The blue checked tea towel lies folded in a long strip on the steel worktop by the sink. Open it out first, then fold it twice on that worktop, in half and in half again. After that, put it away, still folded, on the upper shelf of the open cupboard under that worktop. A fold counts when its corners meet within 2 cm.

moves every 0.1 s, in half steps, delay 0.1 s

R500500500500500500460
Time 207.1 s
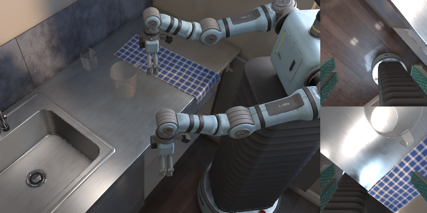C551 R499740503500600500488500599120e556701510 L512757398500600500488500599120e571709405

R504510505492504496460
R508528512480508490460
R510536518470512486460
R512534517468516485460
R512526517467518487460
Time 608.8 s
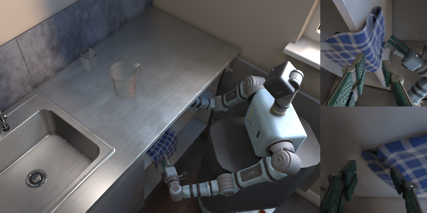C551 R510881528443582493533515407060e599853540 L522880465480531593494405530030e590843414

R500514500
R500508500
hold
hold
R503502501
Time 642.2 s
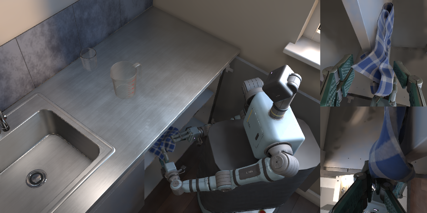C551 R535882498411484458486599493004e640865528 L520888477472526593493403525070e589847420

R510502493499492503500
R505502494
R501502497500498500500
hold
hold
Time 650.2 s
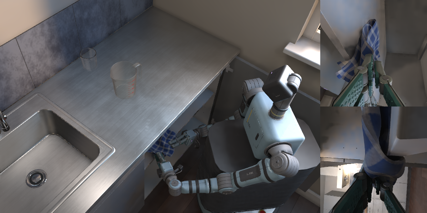C551 R533886492417483446486599491004e632866527 L513876469467526591491403525002e590848418

R516500510498504501500 L504522501
R516500510500504500526 L504520501499500498500
R513498507 L504512499
R512498505500498500540 L502506499500500500500
R509504501498496501533
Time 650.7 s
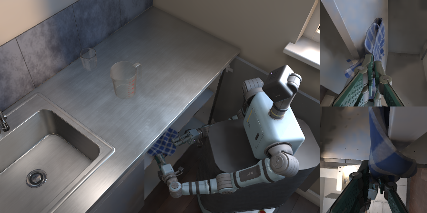C551 R537886495416483449486599491022e637865528 L514881469467526591491403524002e590848417

R506512498499496503540 L500500500
R503520495501496502500
R501528496500494500538
R498534494499494498500
R496536493
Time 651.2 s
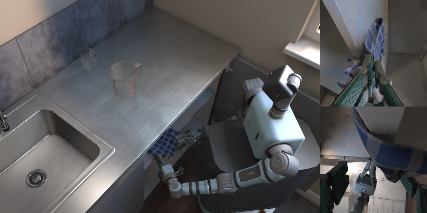C551 R538890494418482446485598490096e634865528 L514881469467526591491403524002e590848417

R498524494502498499500
R499508498502498499500
hold
hold
hold
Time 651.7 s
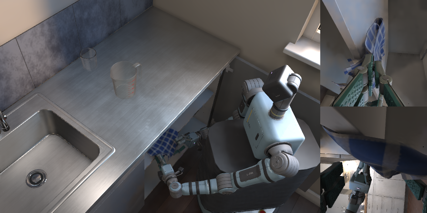C551 R537895493419482444485598490101e630866527 L514881469467526591491403524002e590848417

hold
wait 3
R498512492514500506490
R495524485529500512500
R494530481536500514500
R495528483538500513484
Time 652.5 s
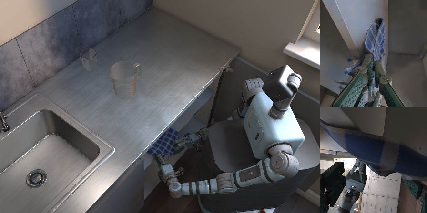C551 R537897492420485442482598500091e628866527 L514881469467526591491403524002e590848417

R492522488534500514500
R489514491532500515500
R487510492530502514500
R487508493530502514500
R489508493530500516500
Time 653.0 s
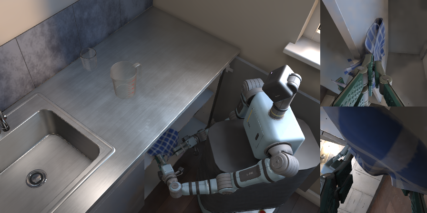C551 R535902489421492440468590529075e624866525 L514881469467526591491403524002e590848417

R489508493528500516500
R487510493528502516500
R488508495528502514485
R492498496528500514500
R497490497527500512500
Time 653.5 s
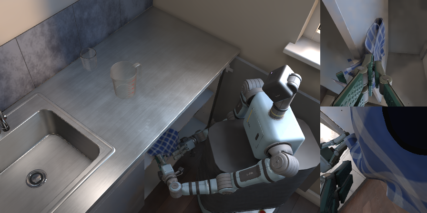C551 R531904487421496439456574552075e621866524 L514881469467526591491403524002e590848417

R499488498525502513500
R500488500523502514490
R504496501518500511476
R509504501511500507460
R506510505503500503490
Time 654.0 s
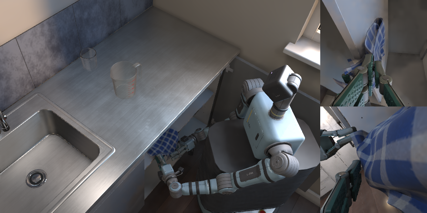C551 R531902486421501439449555566036e625866525 L514881469467526591491403524002e590848417

R500510506501500502490
R495510506500500500494
R494508506500500500493
hold
R501502502500500500495
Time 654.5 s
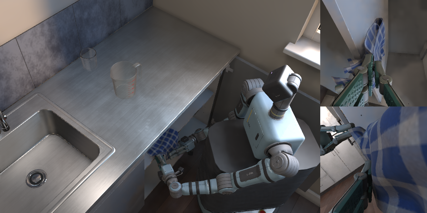C551 R531905488421500439448553567004e623866525 L514881469467526591491403524002e590848417

hold
R500500500
hold
hold
hold
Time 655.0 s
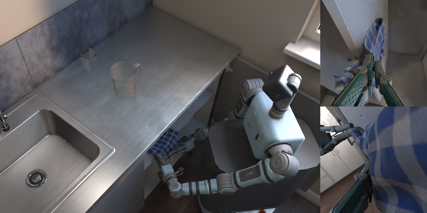C551 R531905488421500439448553567001e623866525 L514881469467526591491403524002e590848417

R506494494487498492500
R513488489472494484500
R517484486465494482500
R515482487465494484500
R511474488465494482500
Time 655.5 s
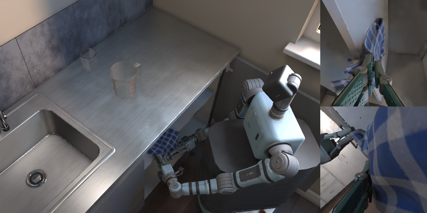C551 R533903486422498437452567556001e624866525 L514881469467526591491403524002e590848417

R510468491465494482500
R508464493465494482500
R506464494465494484500
R503460495467496481500
R499454496467496481500
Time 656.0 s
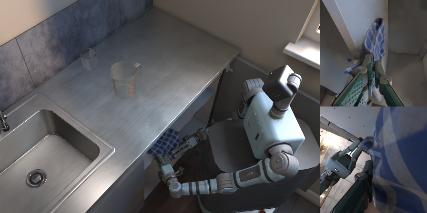C551 R536895484424491435464588530001e628866525 L514881469467526591491403524002e590848417

R497452499469498481500
R496452501469498481500
R489452506472498484500
R483454507477498486500
R480452509481500485500
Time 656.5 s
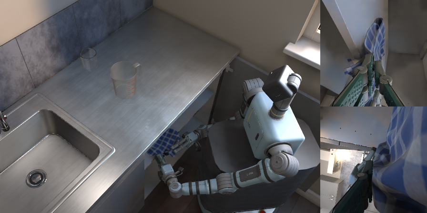C551 R534883484424487436481598503001e633866526 L514881469467526591491403524002e590848417

R475450512483500485500
R455442525483500480500
R434436536486502475500
R418444547491502478500
R412460553496502482500
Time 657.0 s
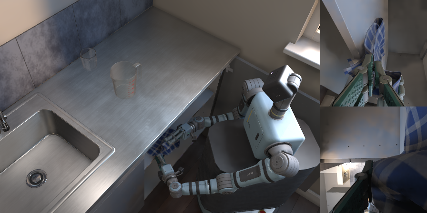C551 R524869489422491437498599488001e628865532 L514881469467526591491403524002e590848417

R415486550502502487500
R425510541507504489500
R458532520513504496500
R492544496519502500500
R533542471517500507500
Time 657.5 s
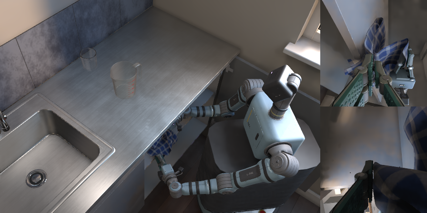C551 R505866499422500438508599491001e610862539 L514881469467526591491403525002e590848417

R560534452514496512500
R577522438503494516500
R577512438494494514500
R551506461492496509500
hold
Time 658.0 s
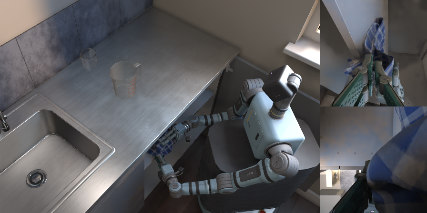C551 R519874487422497437498600498001e623866530 L514881469467526591491403524002e590848417

R501502497
hold
hold
hold
hold
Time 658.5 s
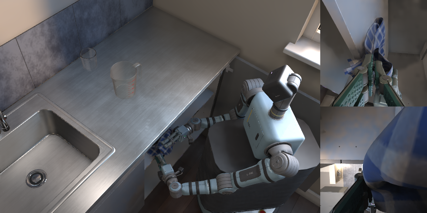C551 R522874486423495436497600496001e624866528 L514881469467526591491403524002e590848417

R502500499 L502500499
R506498494505496496500 L510498493500506500500
R512498490508494493500 L519498488500510500500
R513500488510494493500 L524496484500512500500
R511500488506496494500 L525496486500512500512
R506500492 L516494491
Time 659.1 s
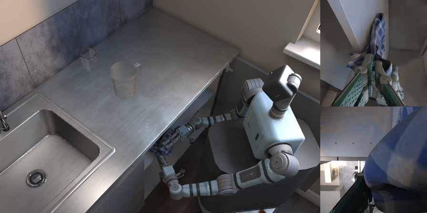C551 R523874484425501434500600501001e626866529 L517881467472526592492404525002e591849415

R502500493501498497500 L506490498502504499523
R498500494 L501486502
R496500495502498499500 L499484503501502502521
R493502492 L499486504
R490502488500498500500 L499486504500500500521
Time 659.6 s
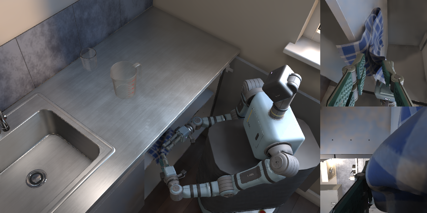C551 R524874482426504433503600503001e626866528 L519878466476526593493403525036e591849415

R489500487500498500500 L498486507
R489500487 L498486507502500499514
R489500487 L497486505
R492502488 L499490504
R496502493
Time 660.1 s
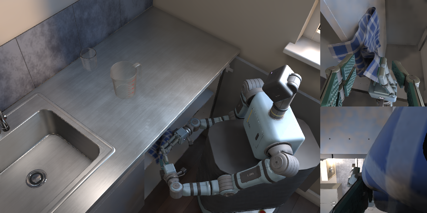C551 R521875479427503432502600503001e622866525 L518874468476526594493403525065e592849416

L501498502
hold
hold
hold
R507496517500504500500 L498498494498496501506
R515492533500508500500 L495496491498492501516
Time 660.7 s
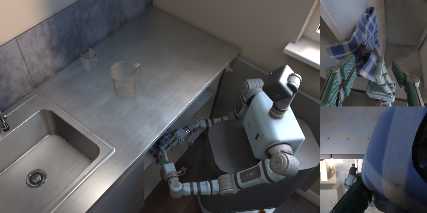C551 R520875478427504432502600503001e622866524 L518874468476526594493403525065e592849416

R518492538500510500500 L489500485500492500500
R517494533498510501500 L484510482500492500514
R510496518 L482538483500488500500
R504498507 L483564486500484500512
R500498500500502500500 L485576498498484501500
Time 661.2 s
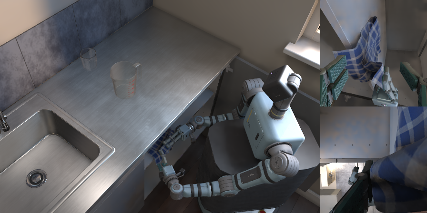C551 R524873485423504437503600502001e628866529 L515877464469526591492403525091e592850415

R500500500 L482574510496484499500
L474550523495484497500
L467524529492488496500
L478508522
L488504510495496497500
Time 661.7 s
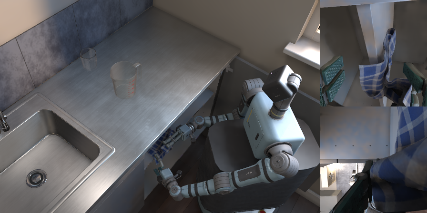C551 R524873486422504438503600502001e629866529 L510891468458527586488404524100e585842416

L496502499497498499500
hold
L499500503
L492494513500496500500
L488486521500494500490
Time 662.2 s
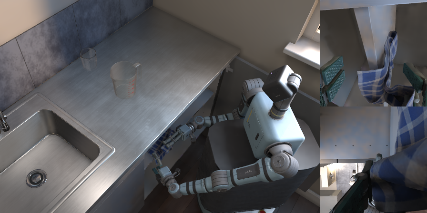C551 R524873486422504438503600502001e629866529 L508891469457529585487404526100e583840417

L490482514498494501500
L498482501500498500481
L509480489503502501500
L517478482505504503493
L520476483505506503500
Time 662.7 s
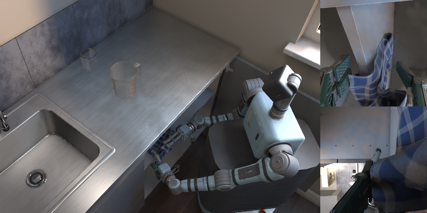C551 R524873486422504438503600502001e629866529 L507887471455530584486404526080e588846420

L517474488505508503495
R494498500505498496500 L511474494505508503500
R485500500508496491500 L508474499507506502500
R477502499509492489500 L504474505507506502500
R473504496511492488500 L501476508505506503500
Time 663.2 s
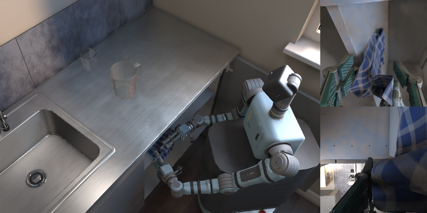C551 R523873485423507436506600505001e626866530 L511880468459526587489403523070e592850418

R472504490511492488500 L499478509
R472504486512492490500 L499480509
R472504479508490493500 L500488506
R476504478505492494500
R480502477503494497500
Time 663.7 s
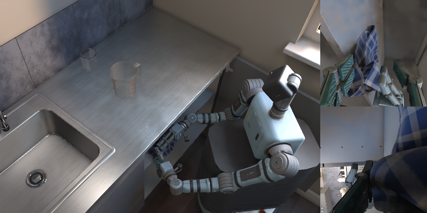C551 R515874482429519432513598514001e616865529 L510875470461524589491403522070e592849419

R486502481502496499500
R490500488500496500500 L500498500
hold
hold
hold
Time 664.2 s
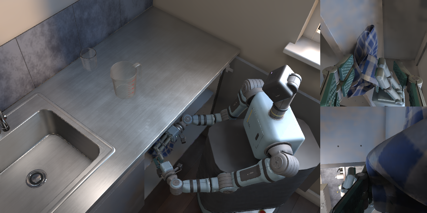C551 R512875478433520429514598515001e610864526 L510875470461523589491403522070e592849419

hold
hold
R506498505498502501500 L504500505503502501508
R509498510495504504500 L507500508503504501500
R512498511494504506500 L509502510503506501500
R513500507494504506500 L511506507500506500500
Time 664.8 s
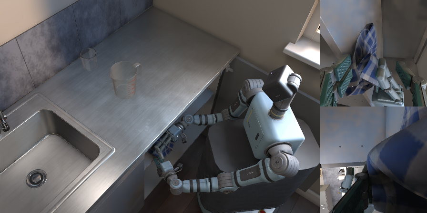C551 R513874480431518430512598513001e612865526 L511875471462522590492402520078e592849419

R512502505495504506500 L512506505
R511504503497504503500 L509504503500502500500
R506502500497502503500 L505502503
R502500499 L503500501
hold
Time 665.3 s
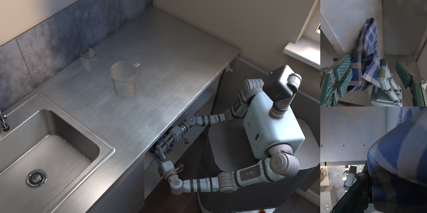C551 R516875481428512431509599508001e616865527 L513876472464522591492402520078e592849420

hold
hold
hold
hold
L499500498
R504498499 L502502487500502500500
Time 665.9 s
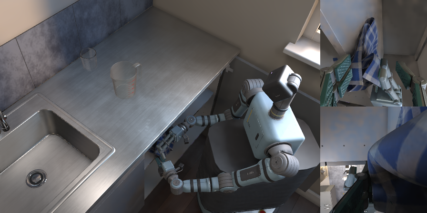C551 R515875481429512431509599508001e616865527 L513876472465522591492402520078e592849420

R508498498499500503500 L505504477497504499500
R511498494495502506500 L509502474497506499500
R512498492494502506500 L511500476496508499496
R514498491494502506500 L515494483496510499500
R514500491 L518488490495510497493
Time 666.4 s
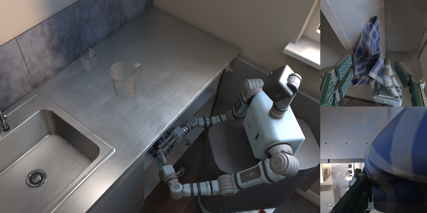C551 R518874479427508432506600505001e619866526 L515877467469525592493403523074e592849416

R512500492497500503500 L515488500497508499500
R508500493497500503500 L511488507500508500497
R505500494 L507490510
R501502496 L505492509500504500500
L502496506
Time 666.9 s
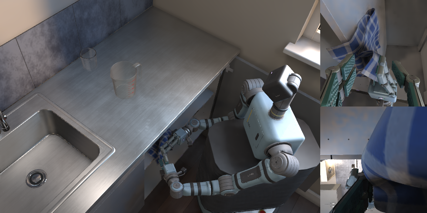C551 R520874478427504432503600503001e622866524 L518874467475526593493404525065e592850416

hold
hold
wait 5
R503506501500502500500
R504514505501502497500
R505518509501502497500
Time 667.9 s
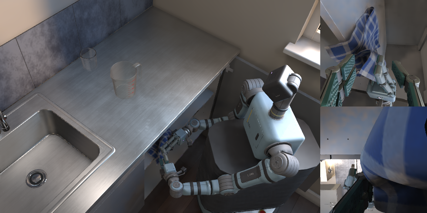C551 R520875478427504432503600503001e622866523 L518874468476526593494404525065e592849416

R504518511503502497500 L500502500502500499478
R502512508 L501510496
L503518491500500500460
L503522491
R500500500 L502522493500500500471
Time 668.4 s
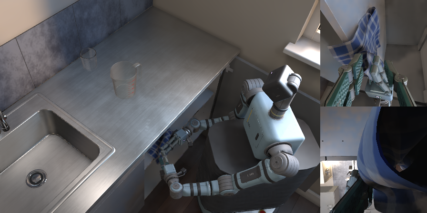C551 R521879480426507433505600505001e623866524 L519876467476526594493403525029e592849415

L501518496
L501514497
L501512497
L499512498
L499508498
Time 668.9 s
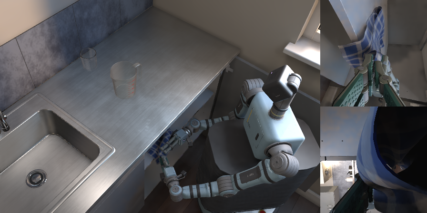C551 R521879479426507433505600505001e623866524 L519880466476525594494403524001e591848414

hold
hold
L501502497
R501496504498502501526
R508492506497504503500
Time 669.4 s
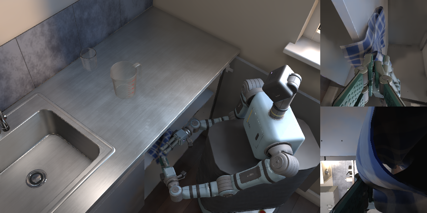C551 R521879479426507433505600505002e623866524 L519881466476525594494403524001e590848414

R518490509494504506540
R532492507491504511536
R542498506490502516537
R538504501495500518500
R530512497502500520500 L499502498500498500500
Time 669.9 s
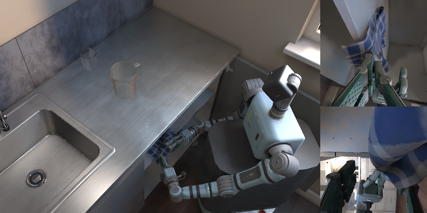C551 R528878481424497435497600499071e629866525 L519881466476526594493403525001e590848414

R528516495507502521500 L494510489499494498500
R526518496509502520505 L490520482497492499500
R520528496515504520500 L490530482498490501500
R514540498520504523500 L489536487498488501500
R511546496522506524500 L491536490500486500500
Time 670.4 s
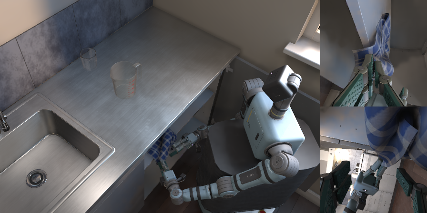C551 R534883480424488437478597508080e633866523 L517886463470526592492403525001e590848413

R510546497522506524500 L492534496500488500500
R504546501524506522500 L496530499498490501500
R499548503528506521500 L496524501497494499500
R495550504527508519500 L498514501
R494544502524506516500 L498504501
